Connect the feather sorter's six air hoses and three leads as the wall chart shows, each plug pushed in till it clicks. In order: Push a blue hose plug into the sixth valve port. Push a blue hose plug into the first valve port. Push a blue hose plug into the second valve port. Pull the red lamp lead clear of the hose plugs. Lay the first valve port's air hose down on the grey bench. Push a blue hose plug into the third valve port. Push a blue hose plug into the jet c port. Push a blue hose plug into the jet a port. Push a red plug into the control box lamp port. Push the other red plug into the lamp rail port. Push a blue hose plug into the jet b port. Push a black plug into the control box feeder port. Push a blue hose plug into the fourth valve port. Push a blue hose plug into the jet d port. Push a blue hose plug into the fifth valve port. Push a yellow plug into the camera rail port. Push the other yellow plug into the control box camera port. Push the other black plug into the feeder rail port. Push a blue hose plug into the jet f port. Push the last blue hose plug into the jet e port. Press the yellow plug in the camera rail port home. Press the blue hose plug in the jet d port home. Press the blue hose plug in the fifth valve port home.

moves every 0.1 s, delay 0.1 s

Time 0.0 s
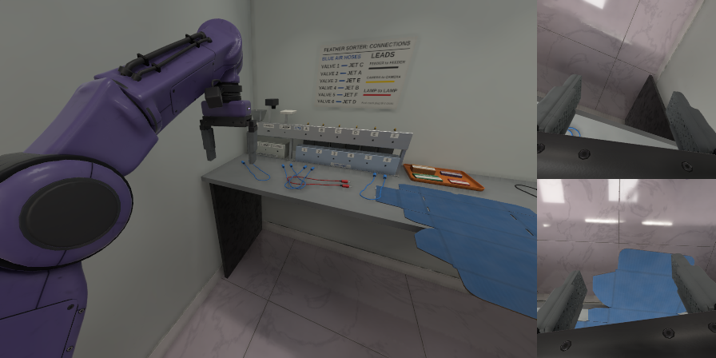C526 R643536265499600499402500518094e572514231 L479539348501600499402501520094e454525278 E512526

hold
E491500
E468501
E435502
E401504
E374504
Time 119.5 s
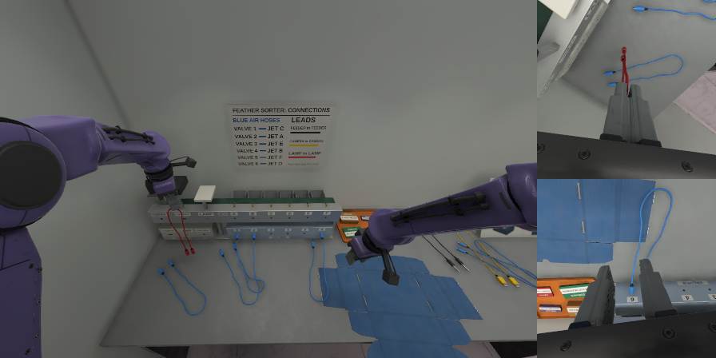C538 R572639319496599516402499480030e579516263 L424611347501600502548501412003e441522272 E500538

hold
hold
hold
hold
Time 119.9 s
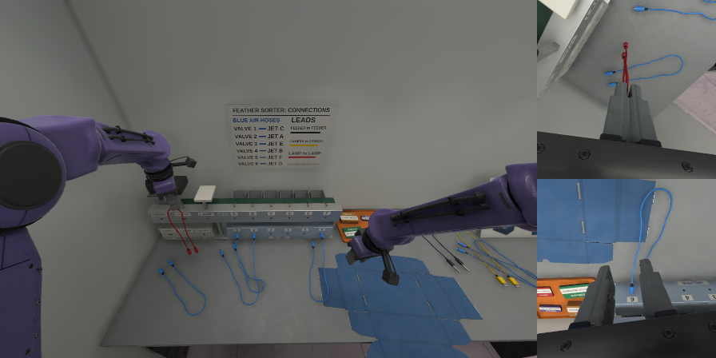C538 R572639319496599516402499480030e579516263 L424611347501600502548501412003e441522272 E500538

hold
L500505500
L499511499500499500500
L499519498
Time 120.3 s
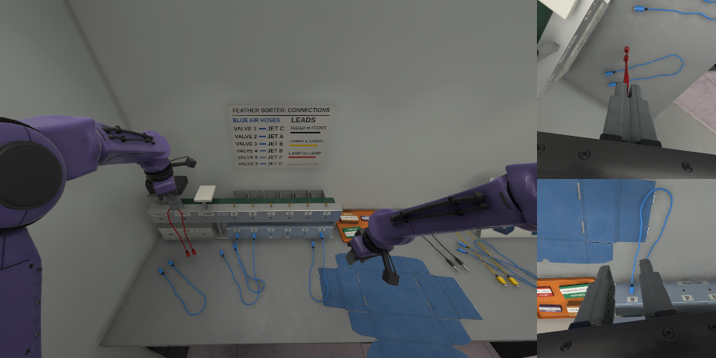C538 R572639319496599516402499480030e579516263 L424611347501600502548501412003e441522272 E500538

L499524497
L500530494
L502532491499500500500
L506531485498500499500
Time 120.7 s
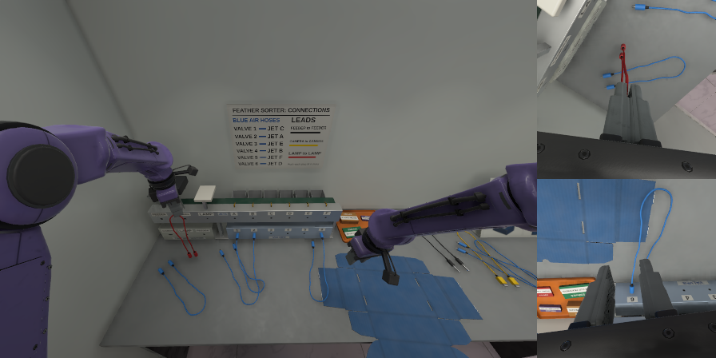C538 R572639319496599516402499480030e579516262 L424620346501600501548501412003e441524275 E500538

L510528481497500498500
L514525477495500497500
L516523474494500497500
L517522473494500497500
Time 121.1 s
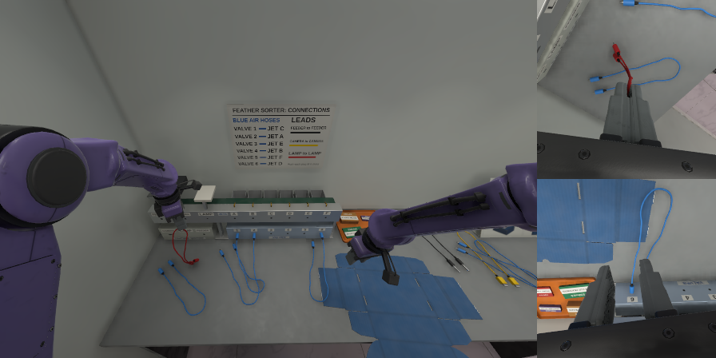C538 R572639319496599516402499480030e579516262 L427631340503600498548497413003e442525277 E500538

L517521474494500497500e499501502
L516522476495500497500
L514524477495500497500
L512526477496500497500
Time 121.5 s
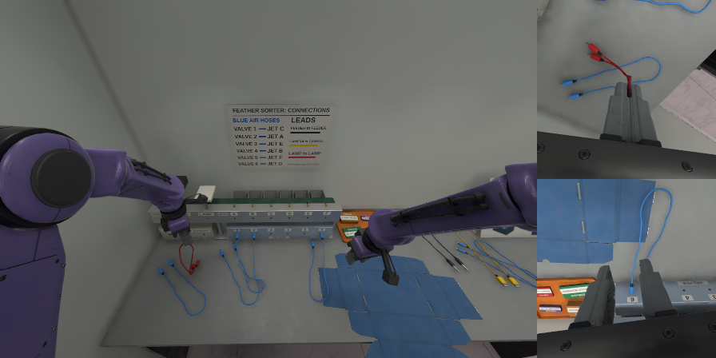C538 R572639319496599516402499480030e579516263 L433639330507599490548488413003e442526278 E500538

L512526478496500498500
L512525478496500498500
L512525479496500498500
L513526479496500497500
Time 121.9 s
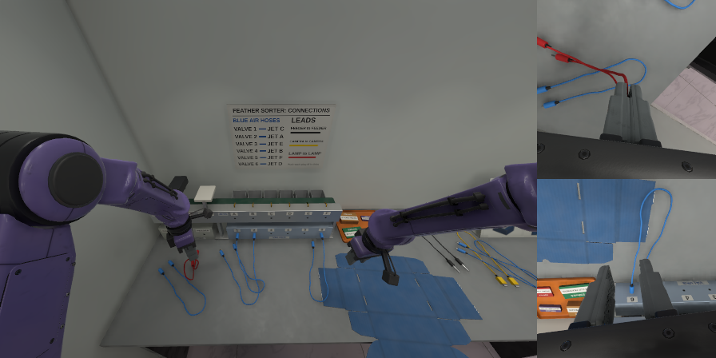C538 R572639319496599516402499480030e579516263 L438649322510598485548482414003e442529280 E500538

L513527479496500497500
L512527479496500498500
L512527479496500498500
L513527479497500498500
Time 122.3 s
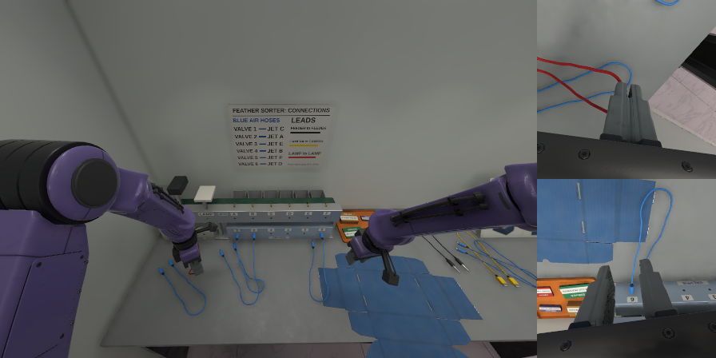C538 R572639319496599516402499480030e579516263 L442658315513597480547476415003e442533284 E500538

L514527478497500498500
L513527478497499498500
L512527479497500498500
L511527480497500498500
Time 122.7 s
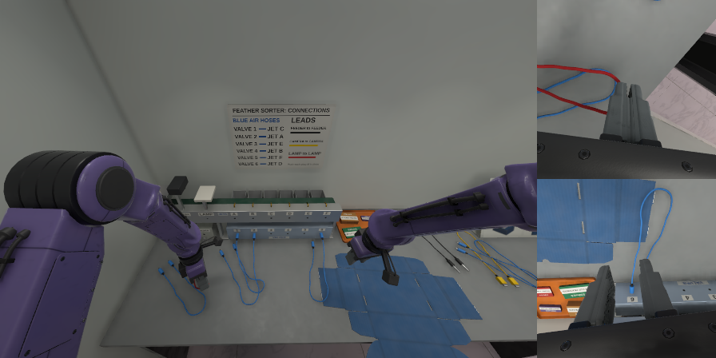C538 R572639319496599516402499480030e579516263 L447669307515596476546472416003e442539288 E500538

L511527480
L512527480498500499500
L513527479498500499500
L513528479497500498500
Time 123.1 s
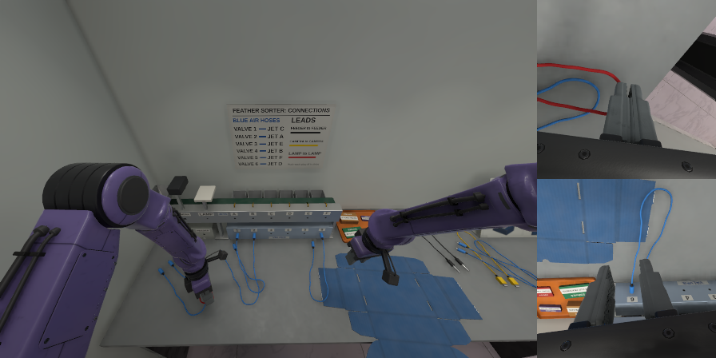C538 R572639319496599516402499480030e579516263 L452679300517595473546468417003e443546292 E500538

L512527480
L511525482498500499500
L509521485
L507515488499500499500
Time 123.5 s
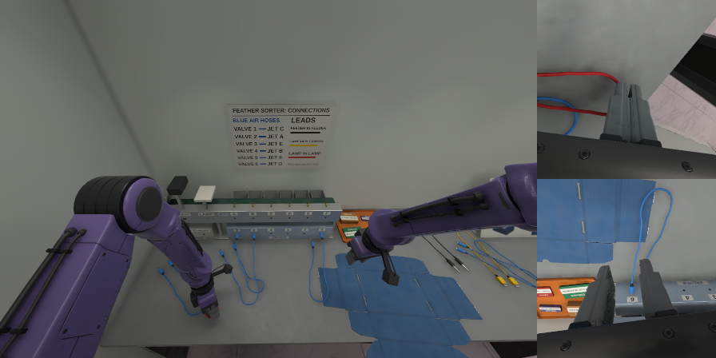C538 R572639319496599516402499480030e579516263 L456689292518594470545465418003e443555296 E500538

L506510491
L503506495
hold
hold
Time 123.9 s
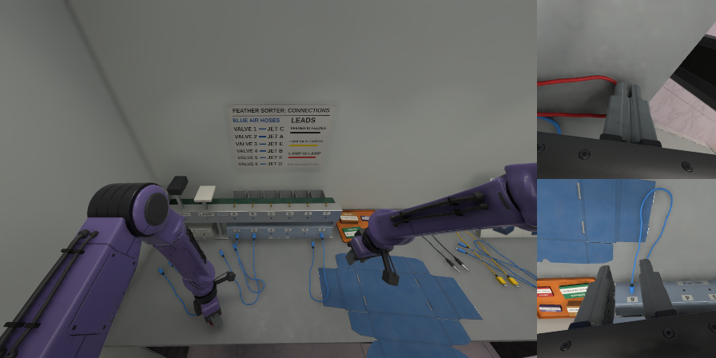C538 R572639319496599516402499480030e579516263 L459693289519593469545464418003e443560298 E500538

hold
L500499500500500500515
L500499500500500500513
hold
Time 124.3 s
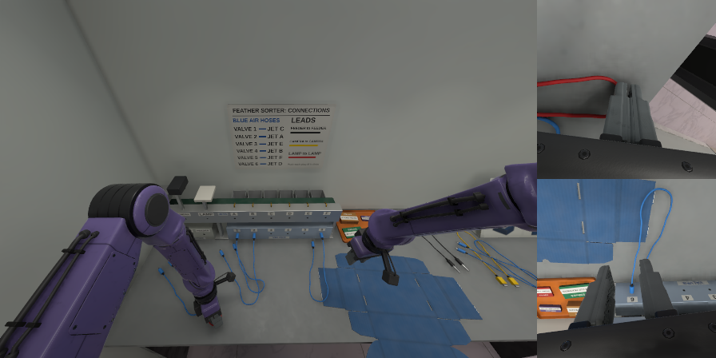C538 R572640319496599516402499480030e579516263 L459693289519593469545464418003e443560298 E500538

hold
hold
hold
L500499500
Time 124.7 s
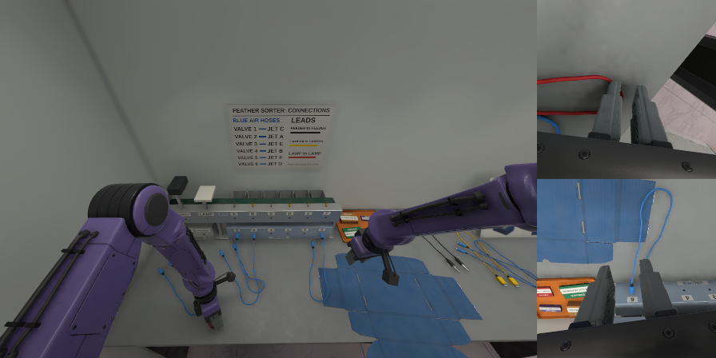C538 R572639319496599516402499480030e579516263 L459693289519593469545464418016e443560298 E500538

L499494502
L498487504
L496479507
L493474510500500500504
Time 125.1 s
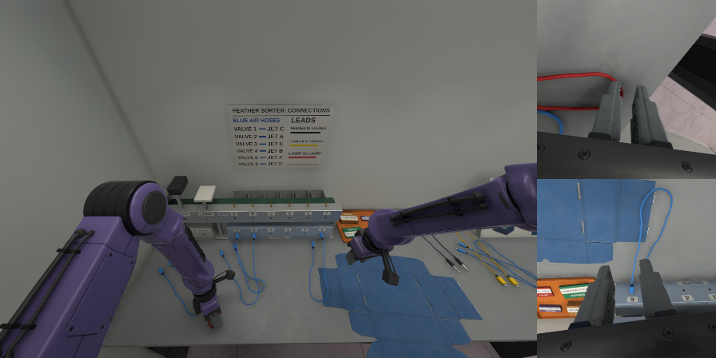C538 R572640319496599516402499480030e579516263 L458691290519593469545464418016e443558297 E500538

L489470515501502500500
L485469519502505500500
L483472521505510500500
L482476521507513500500
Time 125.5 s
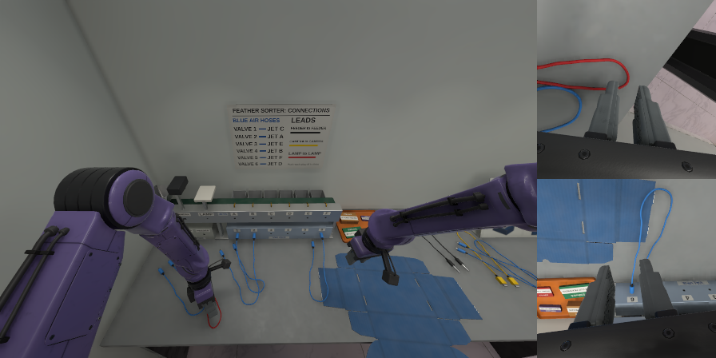C538 R572640319496599516402499480030e579516263 L454680296518594470542465416020e442548293 E500538

L483482518508515500500
L484486515508515500500e491487492
L485490513508516499506
L486491512508516499504
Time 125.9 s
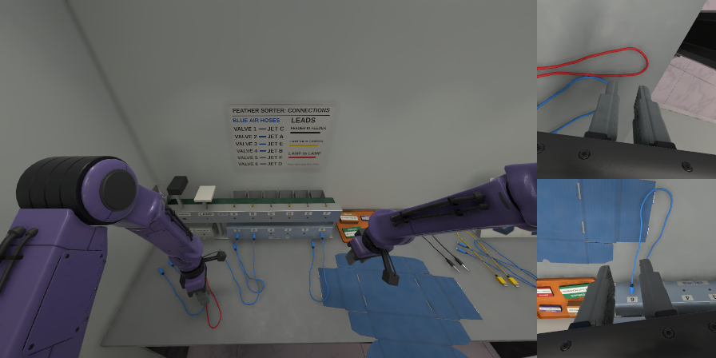C538 R572639319496599516402499480030e579516263 L448673302513596477525474407020e441541290 E500538

L486493511508515500500
L488494509508515500500
L489495509508515500500
L489496509508515500504
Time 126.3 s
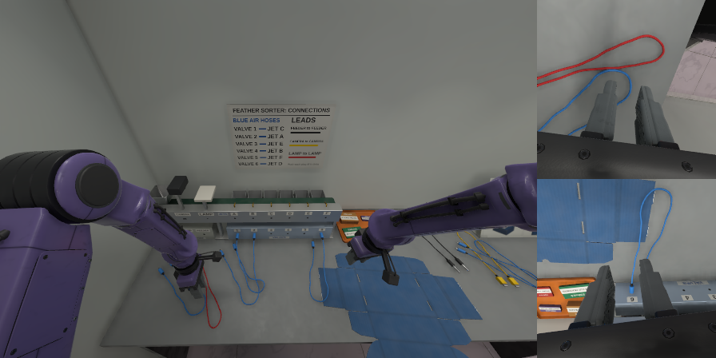C538 R572639319496599516402499480030e579516263 L443670306510598485506484401024e437538287 E500538

L488497509508515500500
L487498508508515500500
L489499507507513499500
L491499506506511499500
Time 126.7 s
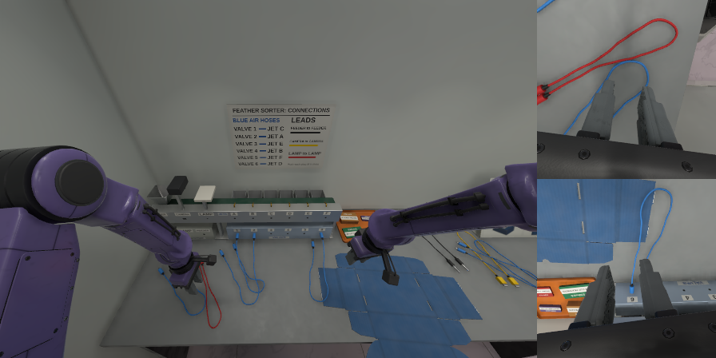C538 R572639319496599516402499480030e579516263 L438669309508599493487494401028e434536286 E500538

L493499504505509500500
L495499503504507500505
hold
L499500501501501500497
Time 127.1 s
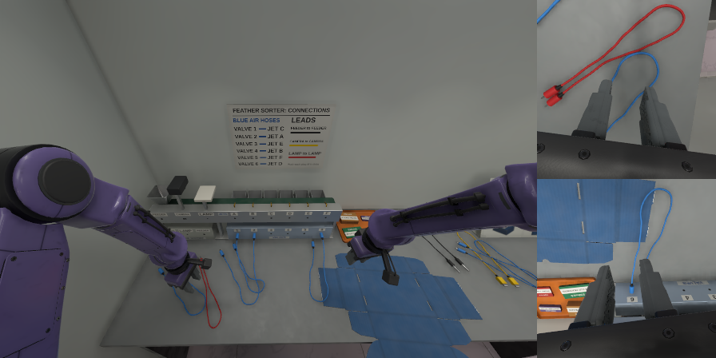C538 R572639319496599516402499480030e579516263 L436669311508600498476500403033e431535285 E500538

hold
hold
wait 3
L495500501500501501500
L488500502501503503500
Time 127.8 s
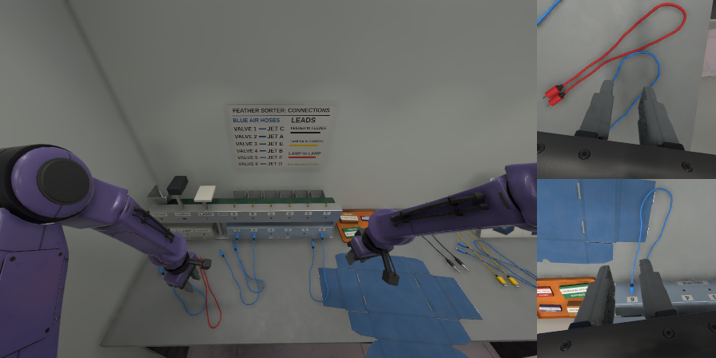C538 R572639319496599516402499480030e579516263 L436669311508600499476501403030e430535285 E500538

L479501505502505505500
L473502507502507506500
L469504509503508507500
L465505510503509508500
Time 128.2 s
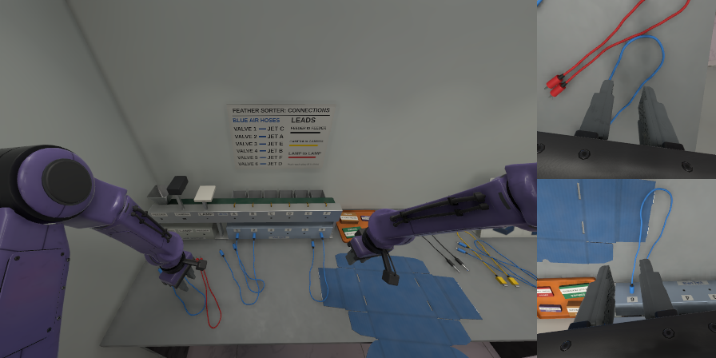C538 R572639319496599516402499480030e579516263 L430669312503600500470501404030e431536285 E500538

L464507512504509508500
L464508512504509509500
L465509514504509509500
L467509514504509509500
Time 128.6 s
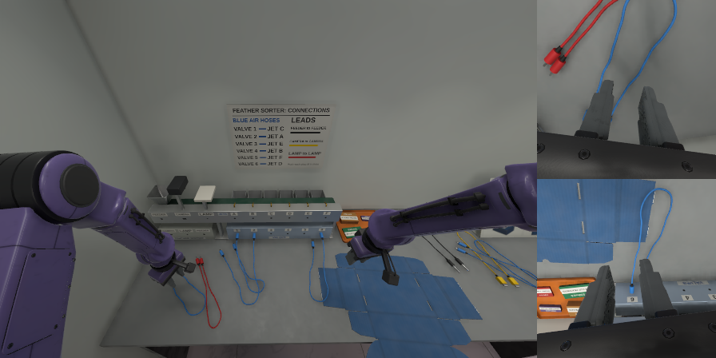C538 R572639319496599516402499480030e579516263 L417672316494600504460501408030e430539287 E500538

L467511516504509508500
L466513516505508508500
L467515517505508508500
L468516517505507509500
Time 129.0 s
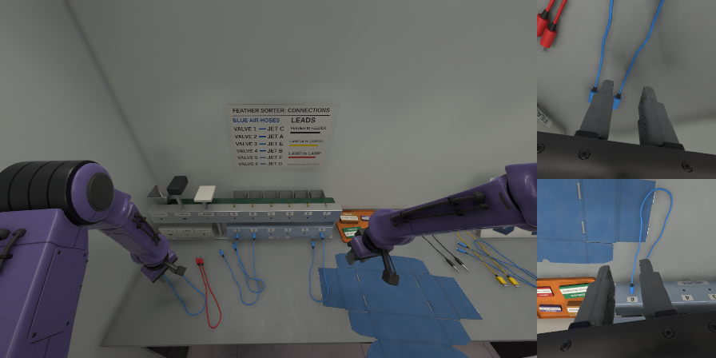C538 R572639319496599516402499480030e579516263 L404676322484598510449501414030e430544290 E500538

L471519517505507508500
L474521516504506507500
L480522514504505506500
L484520512504503505500
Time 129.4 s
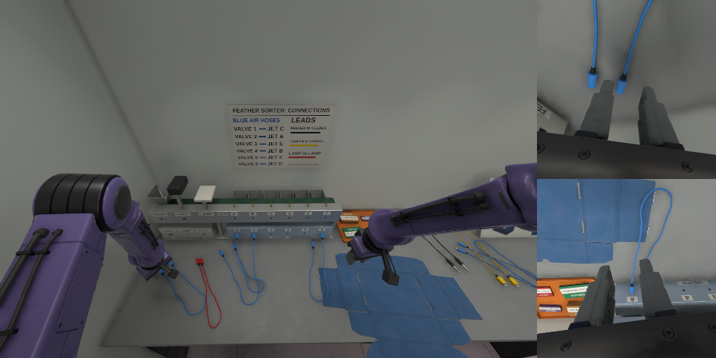C538 R572639319496599516402499480030e579516263 L394683328476595517442500419030e431554295 E500538

L490516509503502503500
L493512506502502502500
L496507503
hold
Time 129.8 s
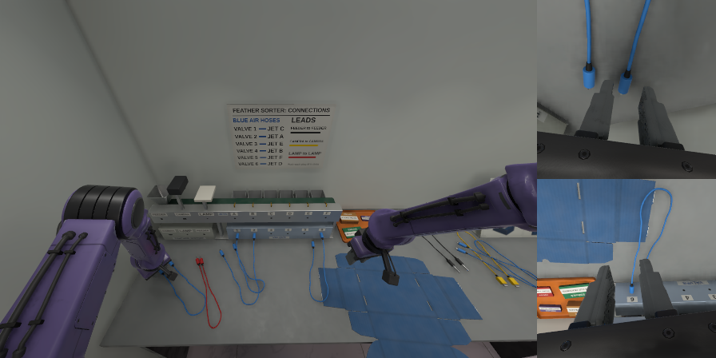C538 R572639319496599516402499480030e579516263 L389689331472594521439500421030e431562297 E500538

hold
hold
L501502501
L501504502
L500507502
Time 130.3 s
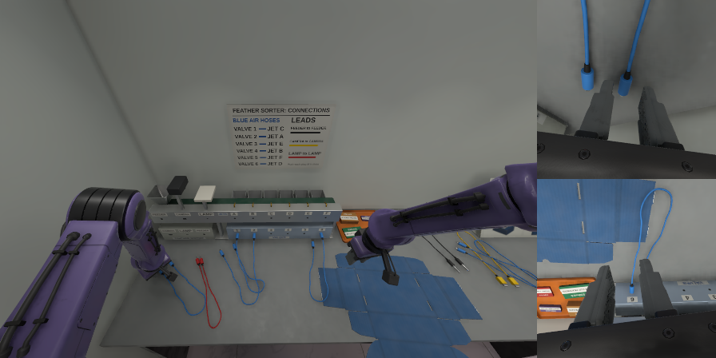C538 R572639319496599516402499480030e579516263 L388690332472593522439500421030e431563298 E500538

L499509502
L499509502501500500500
L499509502
L499507502
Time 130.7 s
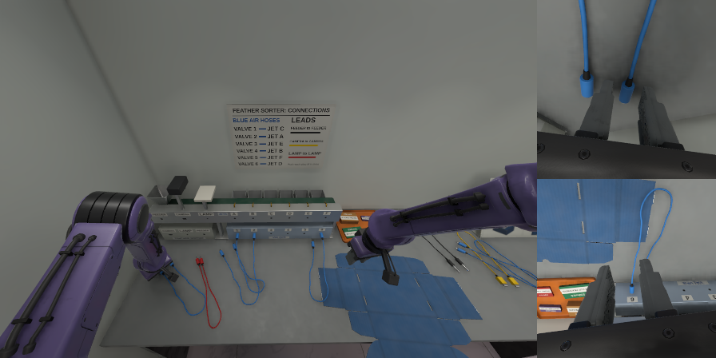C538 R572639319496599516402499480030e579516263 L388693332472593522439500421030e431566298 E500538

L499505501
L500503500
L500502500
hold
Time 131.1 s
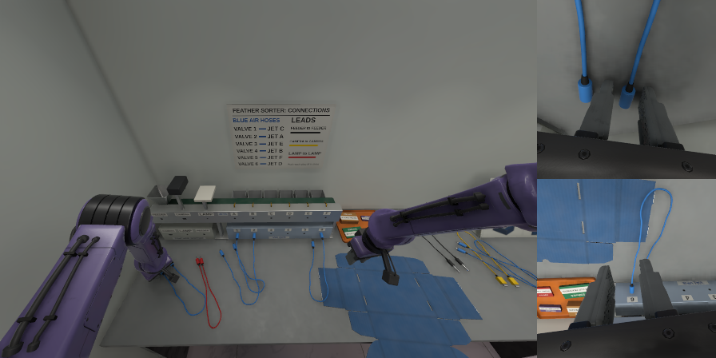C538 R572639319496599516402499480030e579516263 L388695333472593523439501421030e431568299 E500538

L500500500500500500470
hold
hold
hold
hold
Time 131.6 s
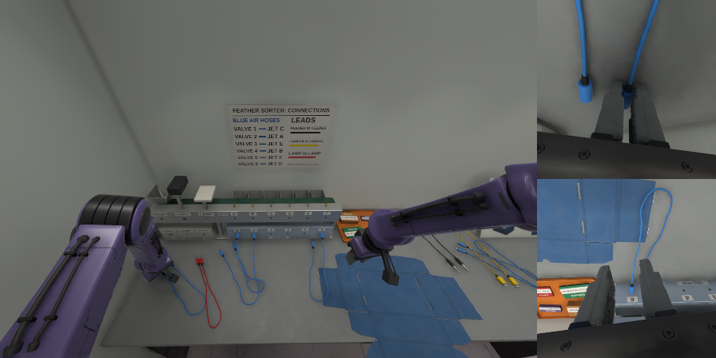C538 R572639319496599516402499480030e579516263 L388695333472593522439500421013e431568299 E500538

hold
L501494500
L502486500499501500500
L504475501499503499500
L506468502498504498500
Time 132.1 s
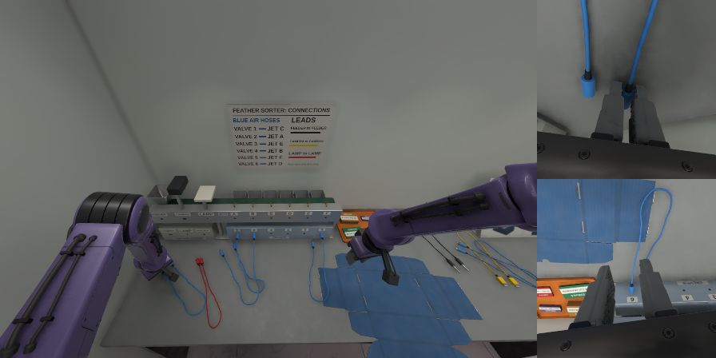C538 R572639319496599516402499480030e579516263 L389692333472593522438500422013e431566298 E500538

L507461503497505497500
L508457503497505496500
L509454502496506496500
L509454501496507496500
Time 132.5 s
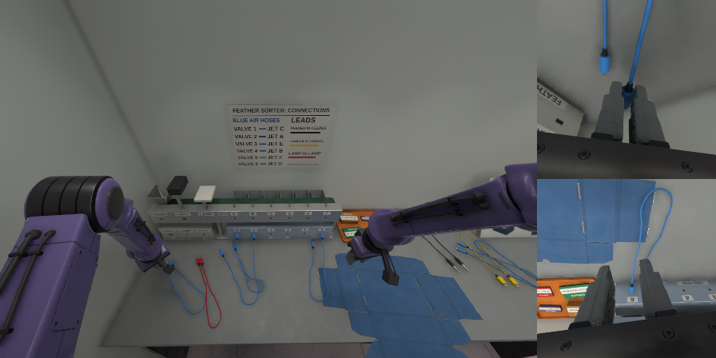C538 R572639319496599516402499480030e579516263 L391678334477595522433501426013e428553294 E500538

L508455502495507496500e477463472
L508455503495508495500
L508455503494508494500
L509454502493508494500
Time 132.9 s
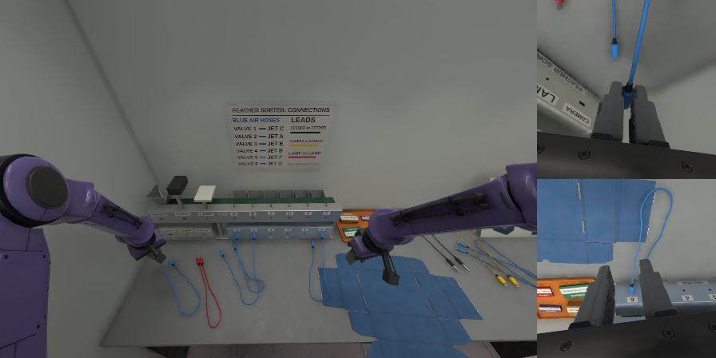C538 R572639319496599516402499480030e579516263 L394661335484597518426500432013e420539284 E500538

L509453501493508494500
L509452501493508495500
L509453501494509495500
L509453501494509496500
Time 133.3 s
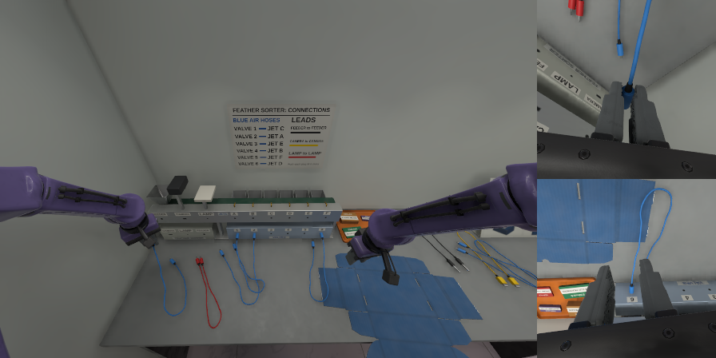C538 R572639319496599516402499480030e579516263 L397644335492599511420501440013e413530273 E500538

L508454501494509496500
L506453501494509497500
L505454501494509498500
L505453501495509498500
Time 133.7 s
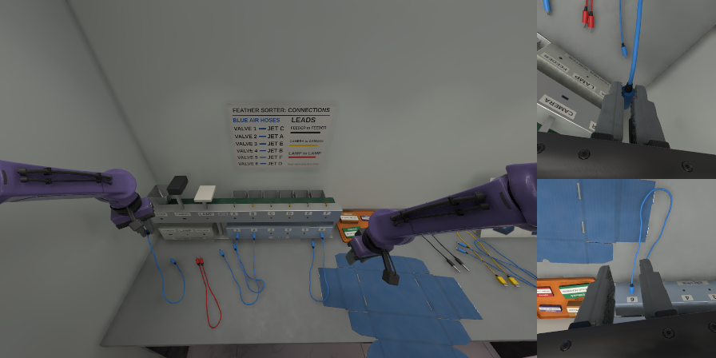C538 R572639319496599516402499480030e579516263 L400627336498600505414501450013e410525264 E500538

L504453502495509498500
L504453503495509498500e498495490
L504453502495509499500
L504453502496509499500
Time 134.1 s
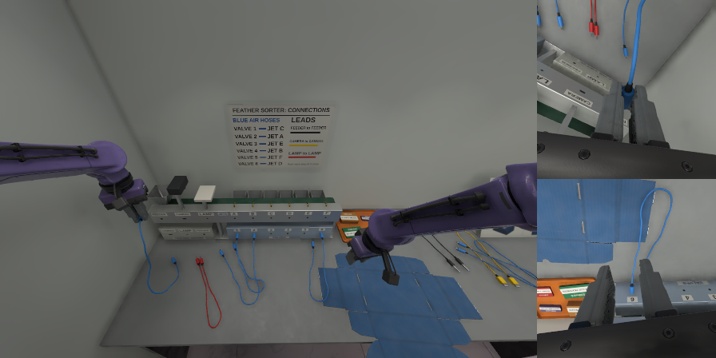C538 R572639319496599516402499480030e579516263 L402610336500600500408500460013e410522259 E500538

L504453502497509499500
L504453502498508498500
L504454503499508498500
L504454504499508499500
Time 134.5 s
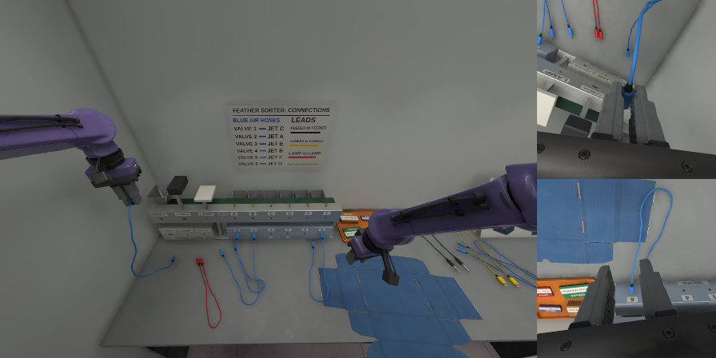C538 R572639319496599516402499480030e579516263 L403593337501600497405500470013e411520257 E500538

L504455505500508500500e503498500
L503455506500507500500
L503455506501507500500
L504456506501507500500
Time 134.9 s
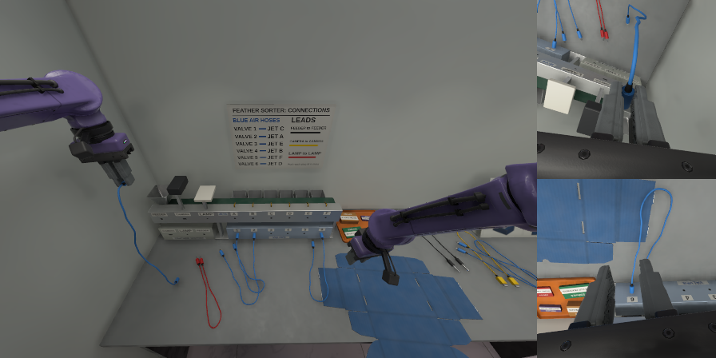C538 R572639319496599516402499480030e579516263 L405576339502600497402501480013e412519256 E500538

L504460505501507501500
L503467505501506501500
L502474504501504501500
L502481503501503500500
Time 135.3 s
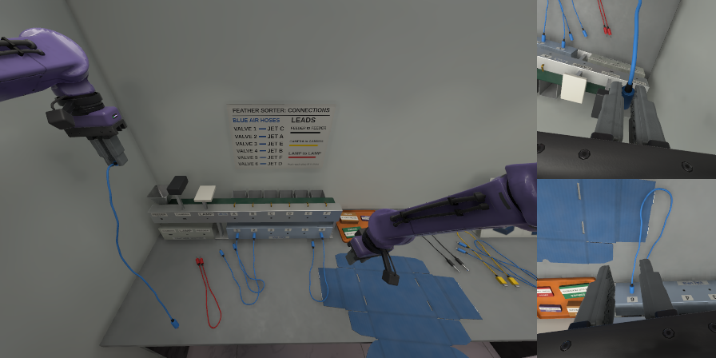C538 R572639319496599516402499480030e579516263 L406562341501600498401500488013e415518258 E500538

L501489501
hold
hold
hold
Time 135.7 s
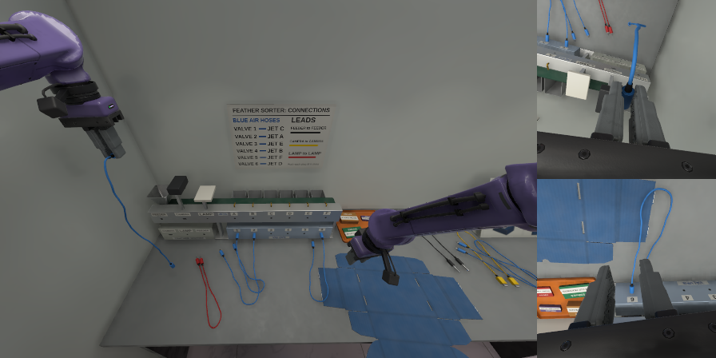C538 R572639319496599516402499480030e579516263 L406558341501600499401501490013e416518259 E500538

hold
hold
L500500500
hold
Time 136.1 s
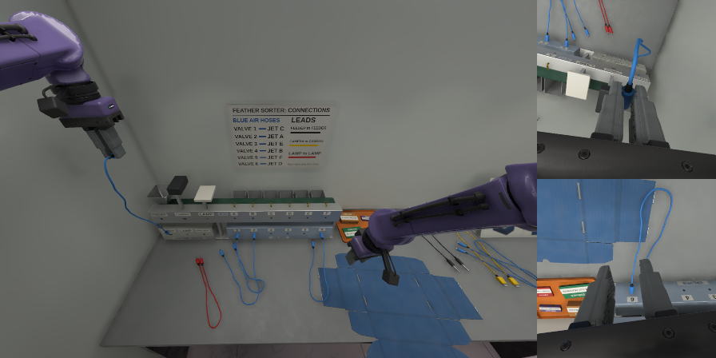C538 R572639319496599516402499480030e579516263 L406558341501600499401501490013e416518259 E500538

hold
hold
hold
hold
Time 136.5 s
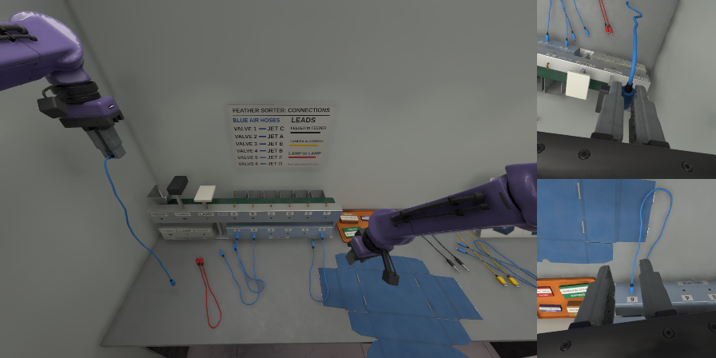C538 R572639319496599516402499480030e579516263 L406558342501600499401501490013e416518259 E500538

hold
hold
hold
hold
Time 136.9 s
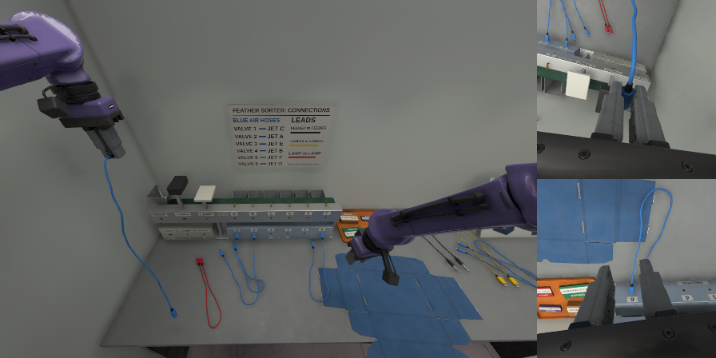C538 R572639319496599516402499480030e579516263 L406558342501600499401501490013e416518259 E500538

hold
hold
hold
hold
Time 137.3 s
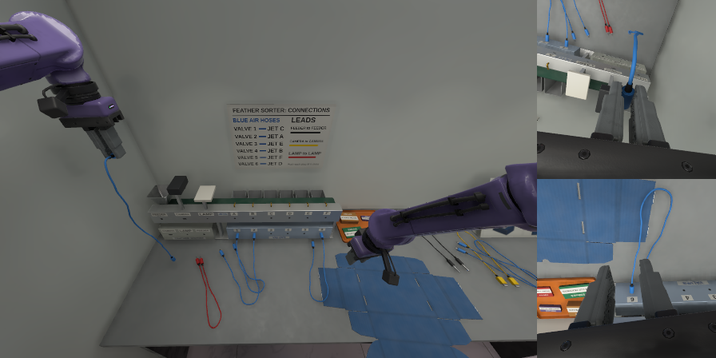C538 R572639319496599516402499480030e579516263 L406558342501600499401501490013e416518259 E500538

hold
hold
hold
hold
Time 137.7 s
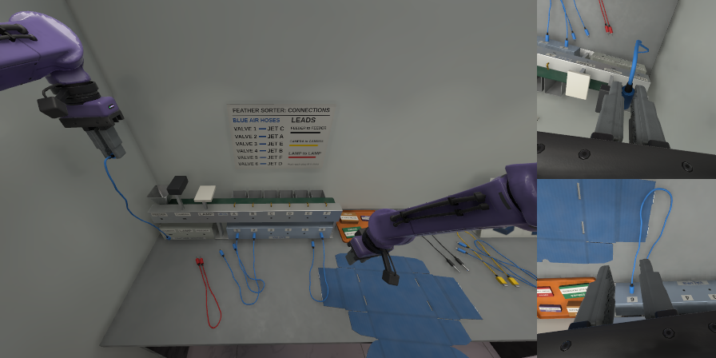C538 R572639319496599516402499480030e579516263 L406558342501600499401501490013e416518259 E500538

hold
hold
hold
hold
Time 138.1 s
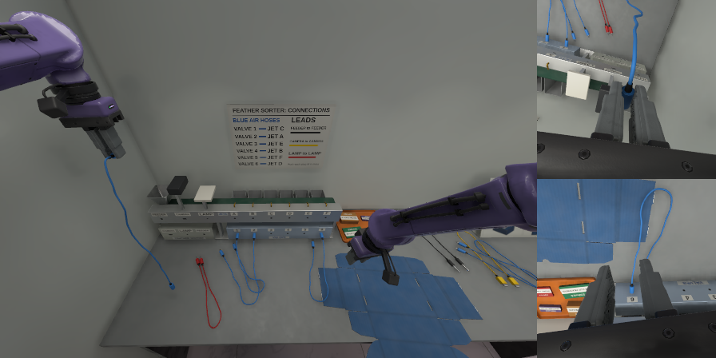C538 R572639319496599516402499480030e579516263 L406558342501600499401501490013e416518259 E500538

hold
hold
hold
hold
